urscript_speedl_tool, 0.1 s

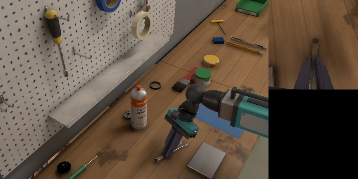R 113 973 751, -35 90 -25, -58 0 81, 12. Camera 1890, -1 65 76, 100 2 0

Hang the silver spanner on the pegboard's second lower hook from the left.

speedl(in_tool([0.048, 0.015, -0.081, -0.13, 0.07, -0.06]), a=5)
rq_move(255)
